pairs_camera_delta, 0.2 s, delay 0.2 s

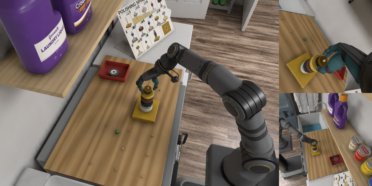R 37 -20 957, 0 64 77, -100 0 0, 43, tips 12 12 105, 20 67 106, 5 67 105. Base. Camera 902, 3 -64 -76

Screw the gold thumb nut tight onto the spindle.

position x=+0 y=-1 z=+1 rotation rx=+0.2 ry=-37.8 rz=-44.0 grip=+1 thumb thumb_x=+0 thumb_y=+0 thumb_z=+0 index index_x=+0 index_y=+1 index_z=+0 middle middle_x=+0 middle_y=+0 middle_z=+0 | base forward=+0 left=+0 turn_left=+0.0
